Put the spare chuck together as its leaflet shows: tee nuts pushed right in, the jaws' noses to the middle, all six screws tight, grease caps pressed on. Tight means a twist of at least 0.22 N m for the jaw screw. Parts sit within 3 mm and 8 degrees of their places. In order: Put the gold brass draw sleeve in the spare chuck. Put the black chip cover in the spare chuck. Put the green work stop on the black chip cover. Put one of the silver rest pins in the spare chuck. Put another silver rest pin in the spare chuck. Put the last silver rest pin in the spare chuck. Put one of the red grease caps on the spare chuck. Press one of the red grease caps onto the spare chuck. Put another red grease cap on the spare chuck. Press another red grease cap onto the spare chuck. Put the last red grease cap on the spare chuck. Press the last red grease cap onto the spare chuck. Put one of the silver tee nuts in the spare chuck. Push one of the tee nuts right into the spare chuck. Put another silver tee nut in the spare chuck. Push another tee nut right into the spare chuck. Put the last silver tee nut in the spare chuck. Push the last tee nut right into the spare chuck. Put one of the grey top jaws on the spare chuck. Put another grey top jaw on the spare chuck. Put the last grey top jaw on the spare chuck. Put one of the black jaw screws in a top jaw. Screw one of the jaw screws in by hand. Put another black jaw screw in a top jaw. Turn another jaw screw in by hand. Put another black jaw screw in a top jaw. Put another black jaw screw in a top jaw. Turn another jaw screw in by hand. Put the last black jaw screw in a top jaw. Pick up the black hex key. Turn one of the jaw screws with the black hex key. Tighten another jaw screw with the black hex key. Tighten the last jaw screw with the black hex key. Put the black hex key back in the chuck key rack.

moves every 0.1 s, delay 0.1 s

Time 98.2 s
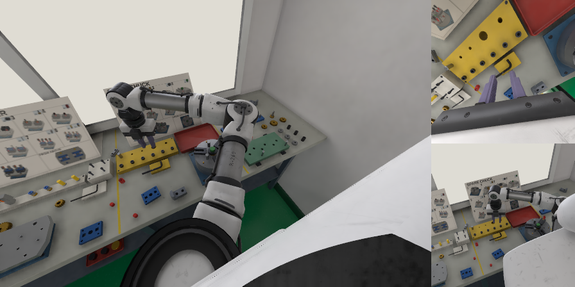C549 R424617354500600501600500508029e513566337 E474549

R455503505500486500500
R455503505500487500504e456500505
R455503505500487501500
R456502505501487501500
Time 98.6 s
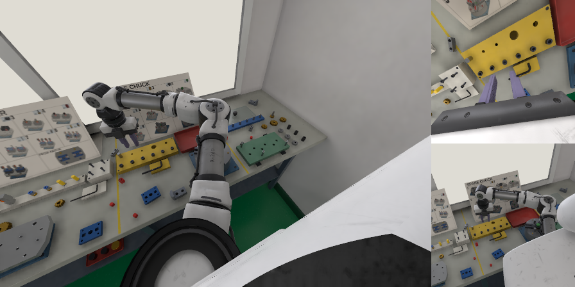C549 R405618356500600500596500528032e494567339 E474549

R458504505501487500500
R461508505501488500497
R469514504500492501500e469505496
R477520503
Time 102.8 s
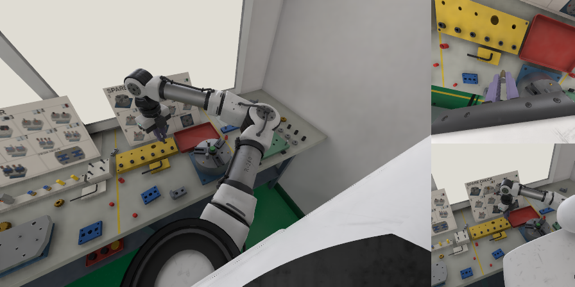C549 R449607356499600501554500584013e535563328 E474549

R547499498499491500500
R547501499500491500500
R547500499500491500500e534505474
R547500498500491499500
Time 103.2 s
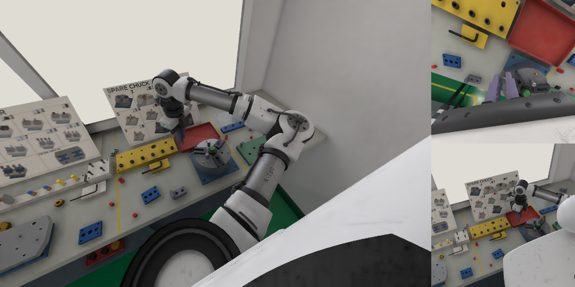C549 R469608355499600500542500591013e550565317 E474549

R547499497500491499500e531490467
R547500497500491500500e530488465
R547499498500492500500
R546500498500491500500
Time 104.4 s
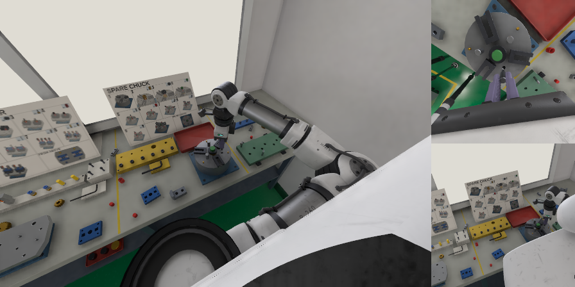C549 R506617353499600500519500598013e571571291 E474549

hold
R500501500
hold
hold
R500501501e500497499
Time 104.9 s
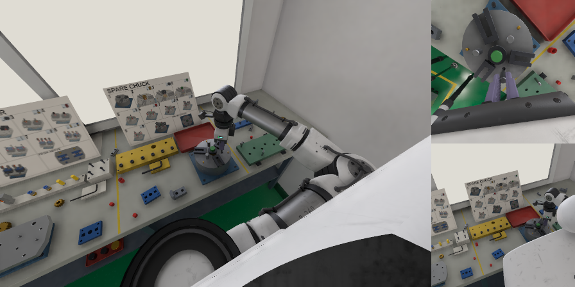C549 R506619353499600500519500598013e572572291 E474549

R500502501
R500503501
R500503501
R500505500
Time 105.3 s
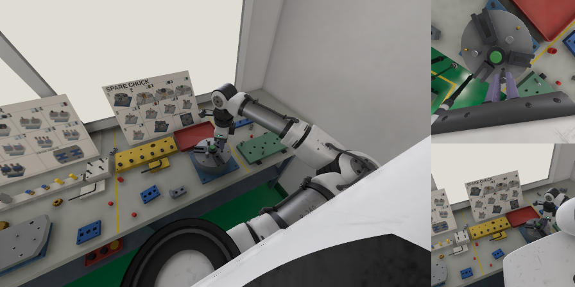C549 R506618354499600500519500598013e571570291 E474549

R500505500
R500505500
R500505500
R500504500
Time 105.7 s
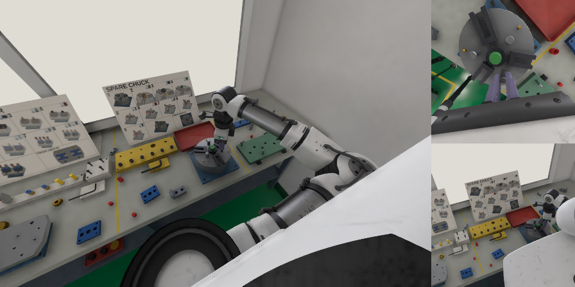C549 R506620354499600500519500598013e571571291 E474549

R500504500
R500504500
R500505500
R500505500
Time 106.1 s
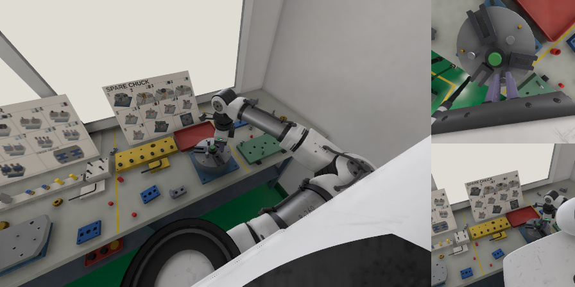C549 R506622354499600500519500598013e572572291 E474549

R500504500
hold
R500501500
hold
hold
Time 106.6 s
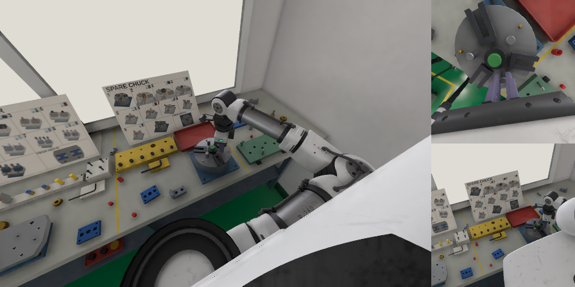C549 R506623354499600500519500598013e572573291 E474549

R500499500500500500515
R500499500500500500513
hold
hold
hold
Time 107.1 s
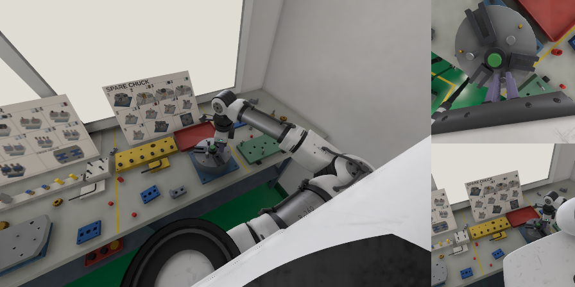C549 R506623354499600500519500598026e572573291 E474549

hold
hold
hold
R500493500
R501485500500500500505
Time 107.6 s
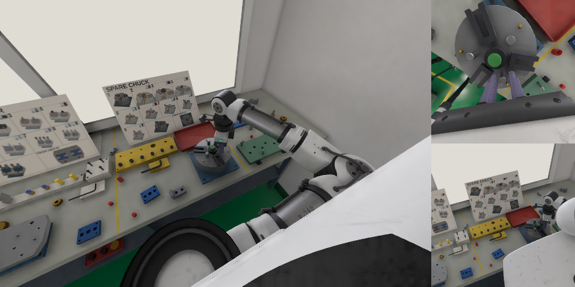C549 R506622354499600500519500598026e572572291 E474549

R502478501
R504475503500500500503
R508479509500504500500
R513487514500510500500e499490500
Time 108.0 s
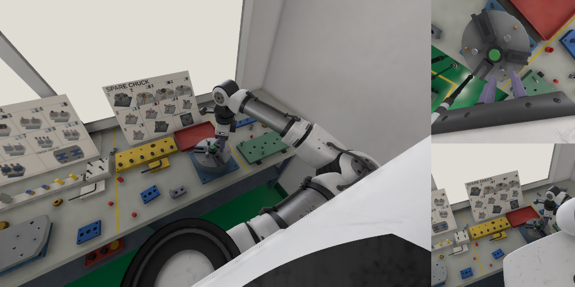C549 R508613356499600500521500598031e571569292 E474549

R519494518500513500500
R523498521500515500500
R525501523500515500500
R526502524500515500500e498498503
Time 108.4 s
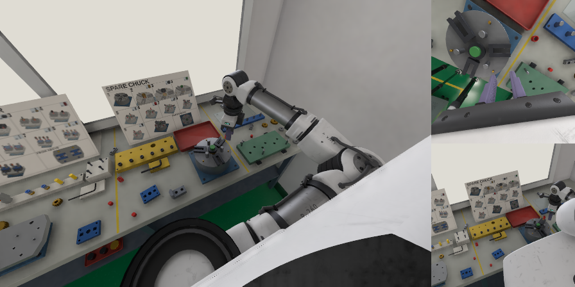C549 R517611364499600500541500591029e571567292 E474549

R526502524500515500500
R526501524500516500504
R525502524501516500500
R525502523501515499500e496498507
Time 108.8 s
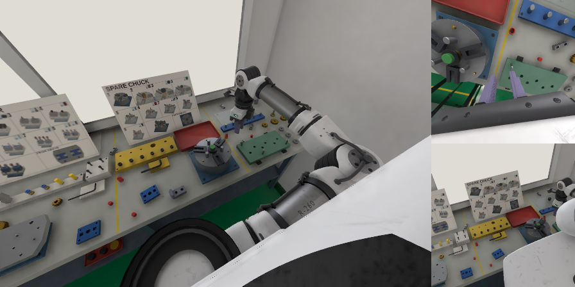C549 R528611374499600500561501579032e569567294 E474549

R525503522500515499500
R524505522500515500500
R522510521500514500500
R521513520501513499500e495503508
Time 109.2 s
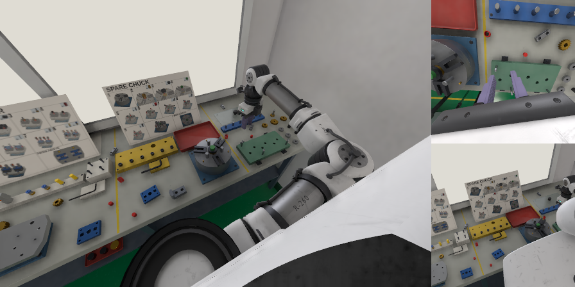C549 R539614383499600500576501565033e567568298 E474549

R520517518501512499503
R519520516501511500500
R517524515500511500500
R515524514500510500500
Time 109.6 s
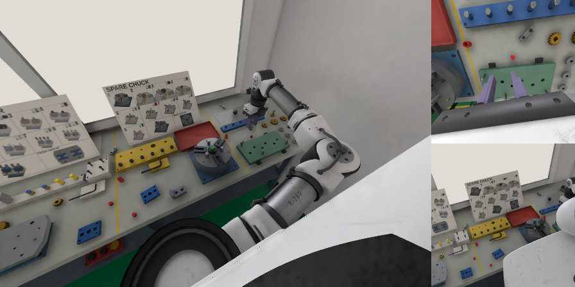C549 R547624391499600500587501549036e565572302 E474549

R511518510500508500496
R507511506501505499500
R504504503
R502501501500500500506
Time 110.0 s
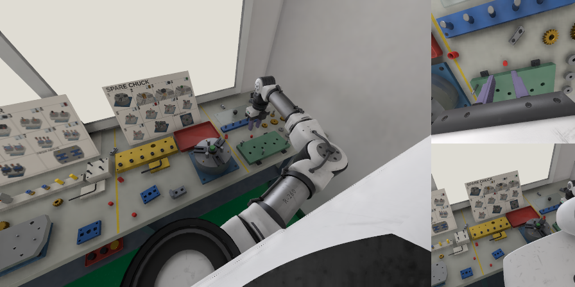C549 R550628394500600501590500544036e564575304 E474549

hold
R499500500500500500500
hold
hold
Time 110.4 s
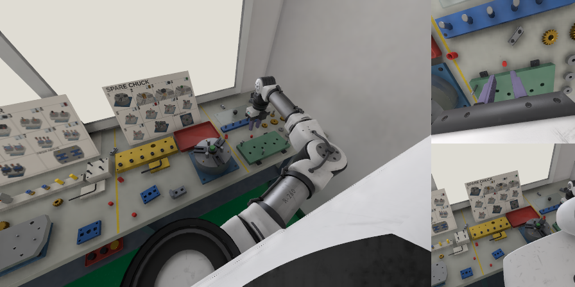C549 R550628394500600501590500544032e564575304 E474549

hold
R501505501
R501512502500500500503e499502501
R502520503
R502524504500500500495
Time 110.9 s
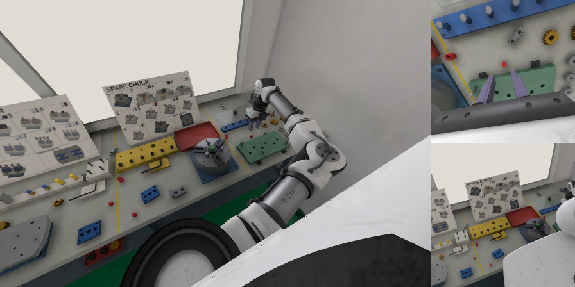C549 R550632394500600501590500544035e563576304 E474549

R501524503
R500520502500500500494
R500518501500500500504
R500516501
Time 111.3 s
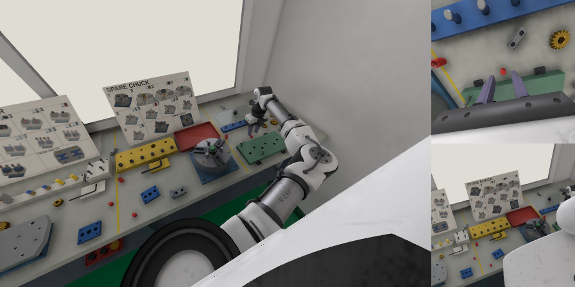C549 R551641395500600500590500544029e562582305 E474549

R500512500
R500508500
hold
hold
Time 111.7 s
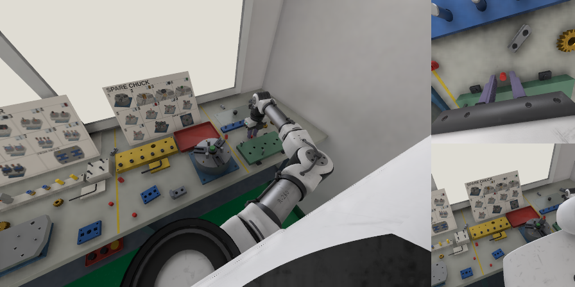C549 R551646395500600500590500544029e562584305 E474549

R500500500500500500472
hold
hold
hold
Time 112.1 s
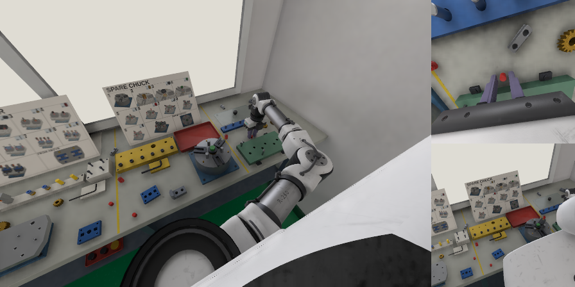C549 R551646395500600500590500544014e562584305 E474549

hold
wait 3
R500493500
R500485500e502489499
R500476500
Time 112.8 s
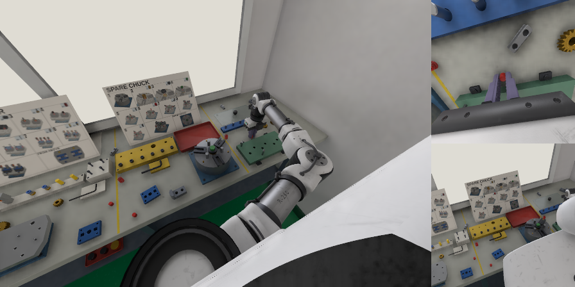C549 R551644395499600500590500544013e562581305 E474549

R500470499
R498467498
R496469495500499500500
R491468492500496500500e504482494
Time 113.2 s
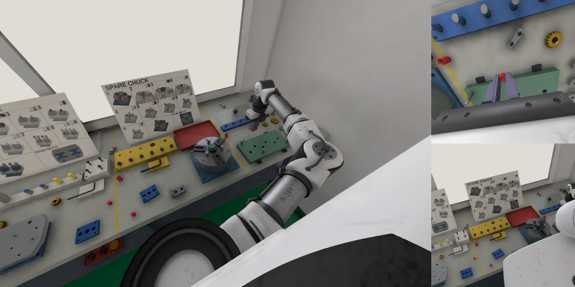C549 R550630395500600500590500544013e563573305 E474549

R487466488500493500500
R483468482500490500500
R480474477500489500500
R478481475499488501500e509490485
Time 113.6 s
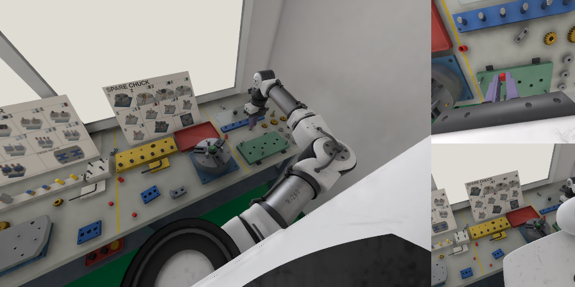C549 R544618389500600501584499554013e566569300 E474549

R477489474499486501500
R477495472499485500500
R475498471500485500500
R475499470500485500500e508500486
